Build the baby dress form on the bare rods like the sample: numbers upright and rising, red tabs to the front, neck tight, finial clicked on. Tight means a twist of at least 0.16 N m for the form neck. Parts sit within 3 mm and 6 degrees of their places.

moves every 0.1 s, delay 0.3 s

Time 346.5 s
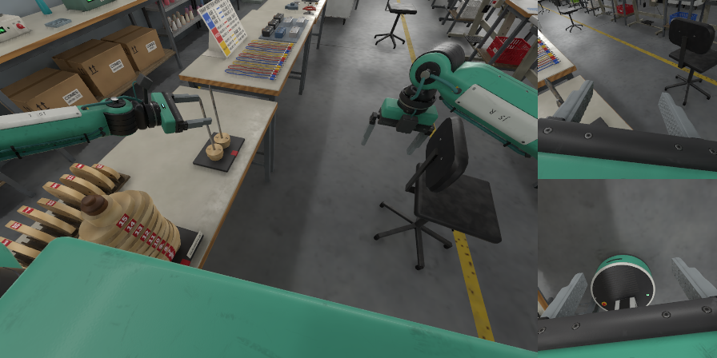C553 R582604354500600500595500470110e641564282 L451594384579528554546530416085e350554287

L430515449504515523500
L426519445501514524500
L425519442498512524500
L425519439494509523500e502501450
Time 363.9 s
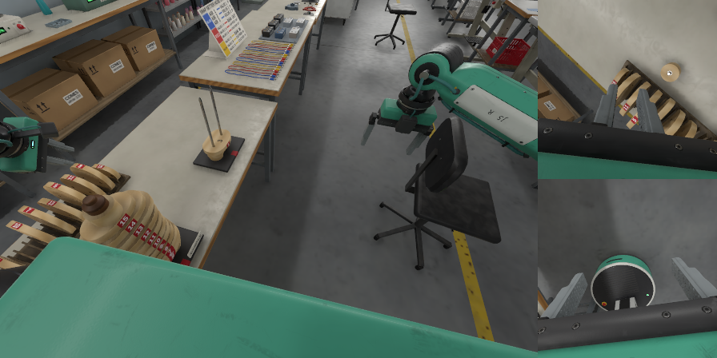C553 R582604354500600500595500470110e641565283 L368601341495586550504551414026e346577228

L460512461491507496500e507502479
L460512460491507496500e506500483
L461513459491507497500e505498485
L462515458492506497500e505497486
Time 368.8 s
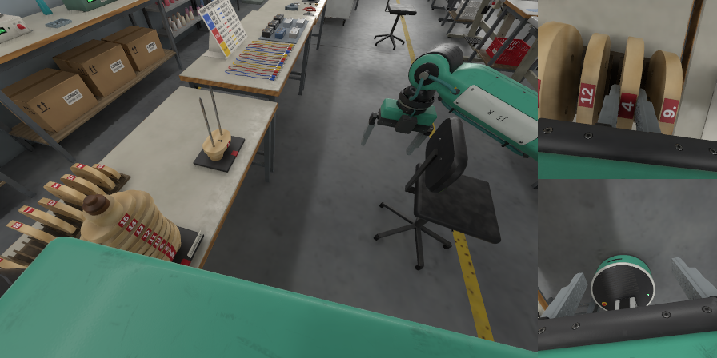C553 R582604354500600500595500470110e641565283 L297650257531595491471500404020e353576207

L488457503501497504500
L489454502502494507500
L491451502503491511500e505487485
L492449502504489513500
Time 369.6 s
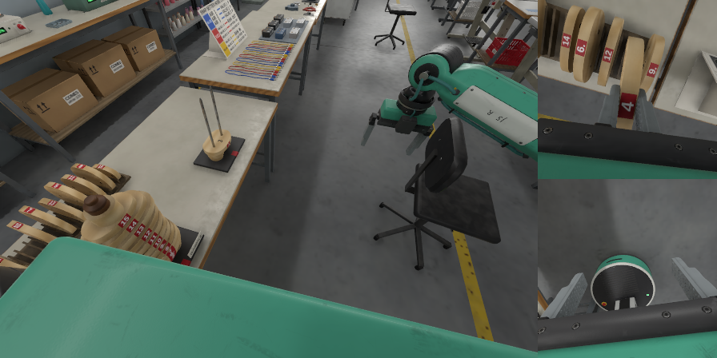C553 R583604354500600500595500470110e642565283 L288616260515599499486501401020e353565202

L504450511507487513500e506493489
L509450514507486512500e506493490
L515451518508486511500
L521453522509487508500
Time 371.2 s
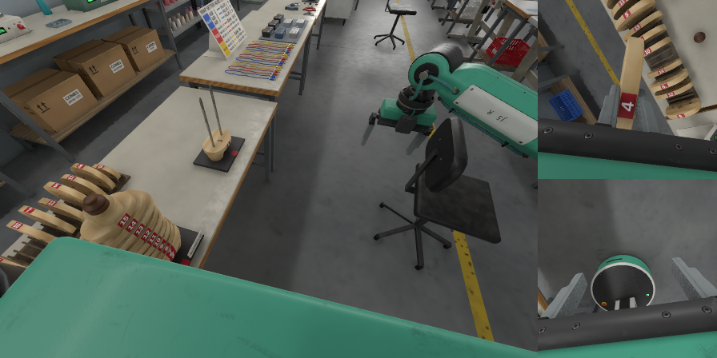C553 R582604354500600500595500470110e641565283 L329560302477590537544544422020e353557200

L546503536509499493500
L545504536509499494500
L546503537510499495500
L546505536510498496500e492499529
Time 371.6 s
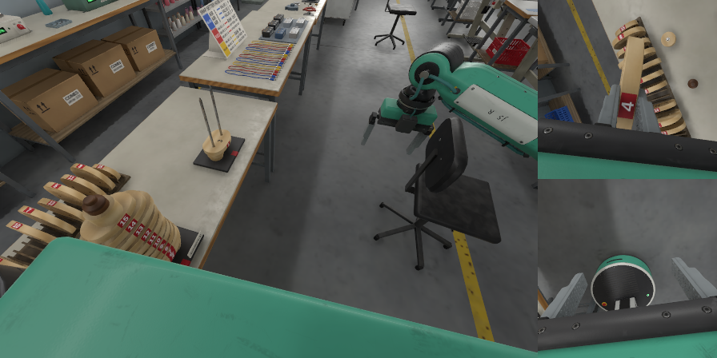C553 R582603354500600500595500470110e641564283 L348560318485586548551548429020e349558208

L544506536509498497500e491499533
L544506537509498498500e491496536
L543508537508497499500e492493542
L543507537508497501500e492491548
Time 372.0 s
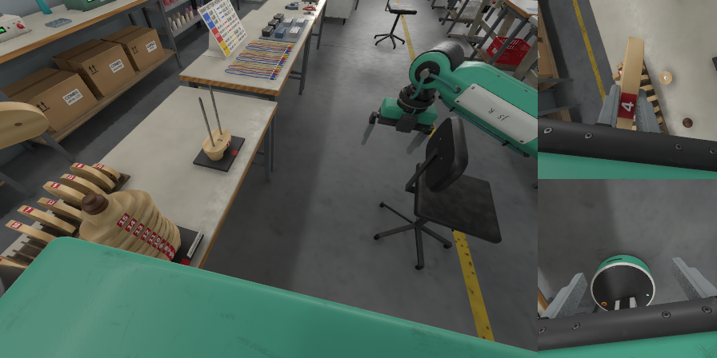C553 R582604354500600500595500470110e641565283 L367563333489580559557554438020e346559219

L542508537508497502500e494493554
L541509536508497504500
L541509537508496505500
L540510537508495506500
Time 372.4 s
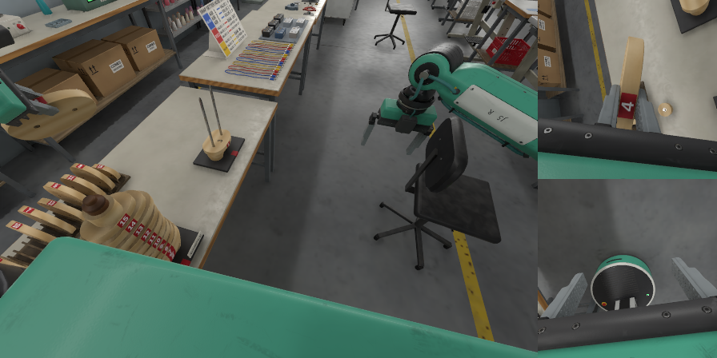C553 R582604354500600500595500470110e641565283 L385567350487573568559560447020e342556236

L540510537508495507500
L538511537507495508500
L538512537506494509500
L537512537506494510500e534509574
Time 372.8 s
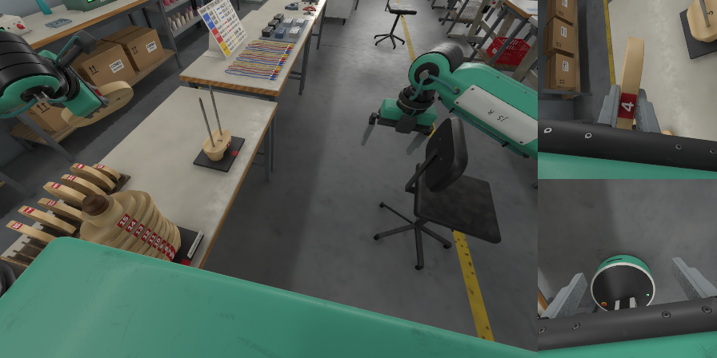C553 R582604354500600500595500470110e641565283 L402572366478563574558570458020e343554263

L537512536506493512500e538508570
L536512536507493513500e545508566
L536513536506492513500e549511561
L536515536506491514500e554502558
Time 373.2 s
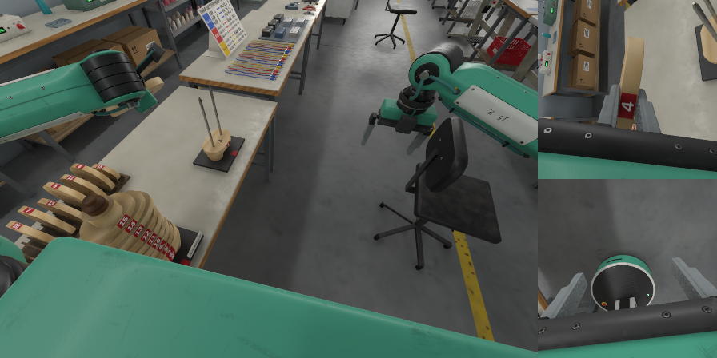C553 R582604354500600500595500470110e641565282 L418578382463553577551580469020e353557293

L534515535505491515500e558488553
Re499502501 L531513533505491516500e560480547
Re499502501 L529512532505491515500e564478542
L527512530505490515500e568477536
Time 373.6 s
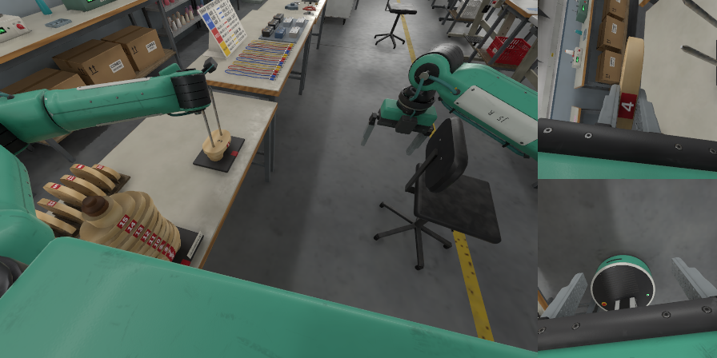C553 R582604354500600500595500470110e641565282 L433584398445537575538591482020e373560319

L526512529505490515500e572482531
L523510526504491514500e570487524
L519508522503491512500e564493517
L514506517503493510500e554497511
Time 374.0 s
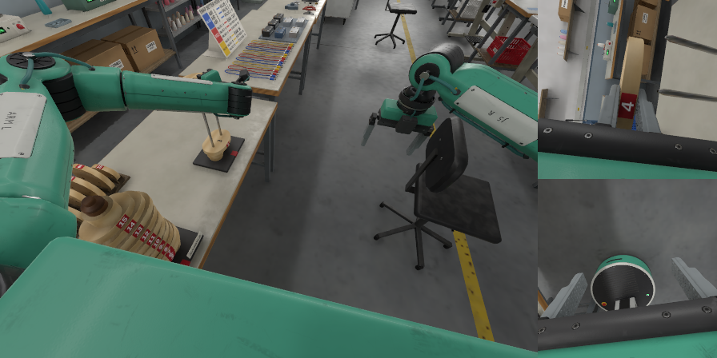C553 R582604354500600500595500470110e641565282 L445590412428518568518598493020e399551337

L509504512502495507500e540503507
L504502506501497504500e526503504
Le513502502
L499498499
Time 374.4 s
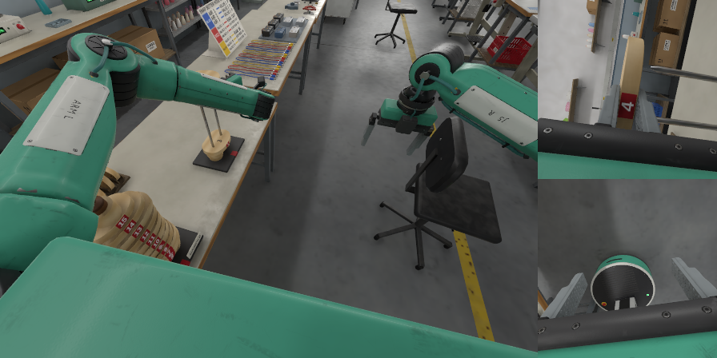C553 R582604353500600500595500470110e641565282 L453595421420501560502600500020e425547344

hold
hold
hold
L499499499500500501500
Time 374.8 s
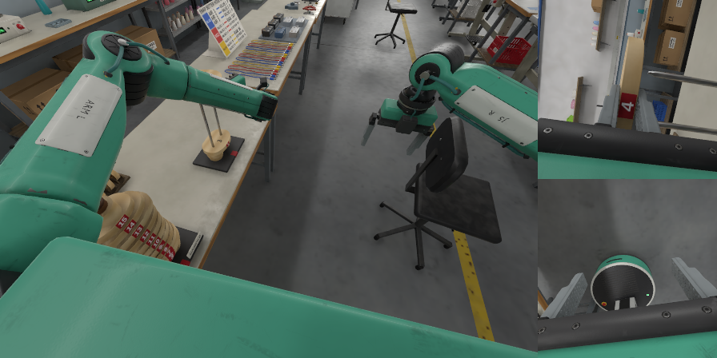C553 R582604353500600500595500470110e641565282 L454595422419500558500600500020e431547345

L498499499
hold
hold
L499499498
hold
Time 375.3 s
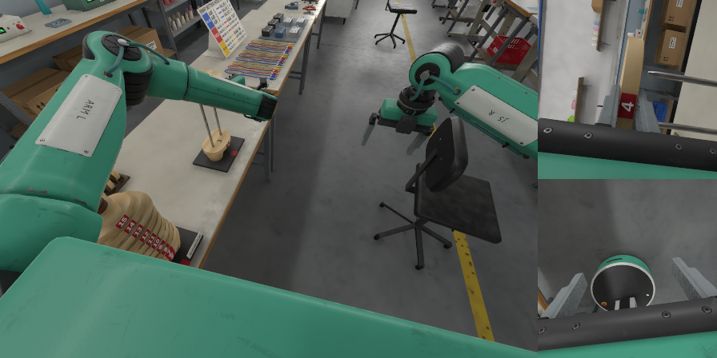C553 R582604353500600500595500470110e641565282 L454595422419500558499600500020e431547345

L499500499
L498506499
L498513500500501500500
L498518500
L499519499
L500523498
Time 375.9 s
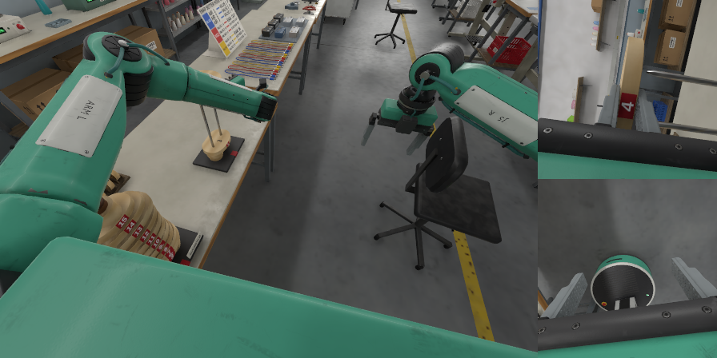C553 R582604353500600500595500470110e641565282 L453596422419500558499600500020e431548345

L499528499
L499537499
L499545499
L499550498
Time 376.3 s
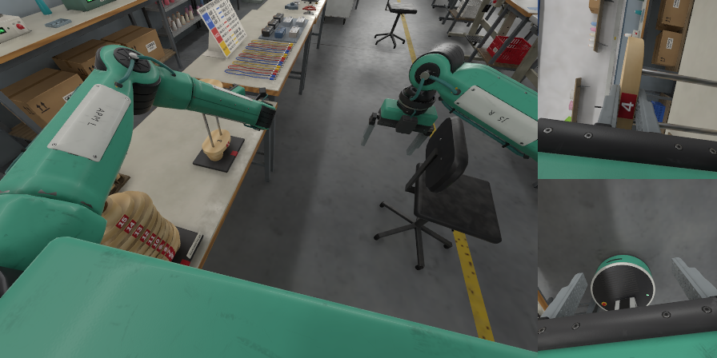C553 R582604353500600500595500470110e641565282 L453605422419500559500600500020e432553346

L499552498
L499550499
L499548499
L499544499
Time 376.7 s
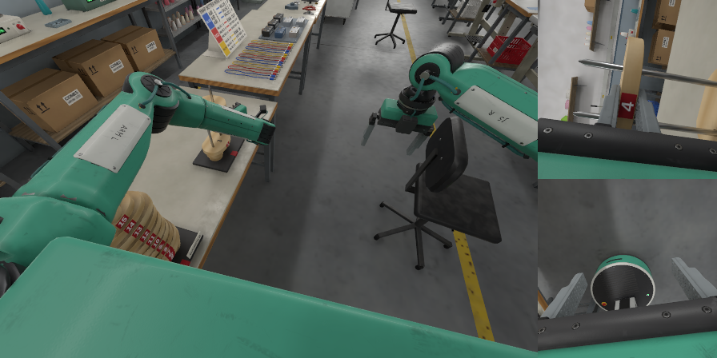C553 R582604353500600500595500470110e641565282 L453624422419500559500600500020e437567345

L499537499
L499527499
L499518498
L499508499
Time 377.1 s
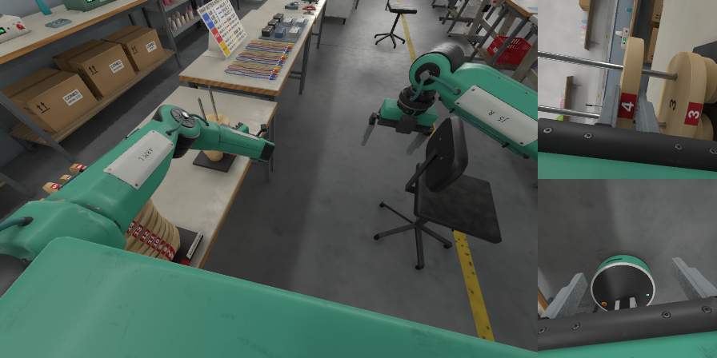C553 R582604353500600500595500470110e641565282 L453645422419500559500600500020e445583342

hold
hold
hold
hold
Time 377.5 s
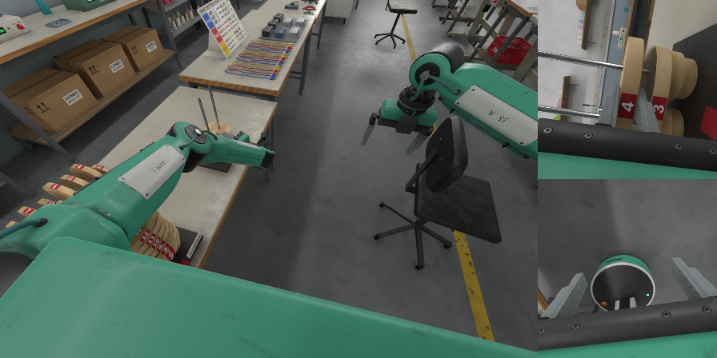C553 R582604353500600500595500470110e641565282 L453654422419500559500600500020e449591339

hold
L499497498
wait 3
L499499499501500500514
L499499499501500500506
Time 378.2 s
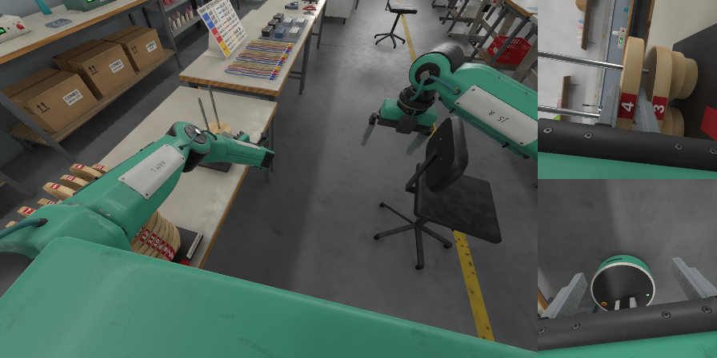C553 R582604353500600500595500470110e641565282 L453654422419500559500600500020e449591339

hold
hold
hold
hold
L504495497
